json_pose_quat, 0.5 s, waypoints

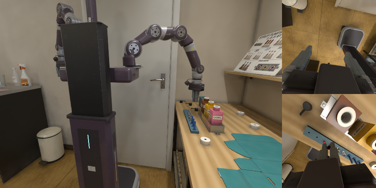R 216 -612 129, 1 0 -100, -71 -71 0, 10. L 198 442 299, 0 0 -100, 0 -100 0, 94. Base. Camera -763 -400 394, 95 19 -23, 19 -98 -1
{"right": {"position": [0.216, -0.612, 0.129], "rotation": [0.000, -0.924, 0.383, -0.003], "gripper": 0.010}, "left": {"position": [0.198, 0.442, 0.299], "rotation": [0.000, -1.000, 0.000, 0.001], "gripper": 0.094}, "base": [0.000, 0.000, 0.000]}

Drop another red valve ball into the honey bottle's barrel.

{"right": {"position": [0.145, -0.685, 0.174], "rotation": [-0.001, -0.923, 0.384, 0.000], "gripper": 0.007}, "left": {"position": [0.198, 0.443, 0.299]}, "base": [0.000, 0.001, 0.000]}
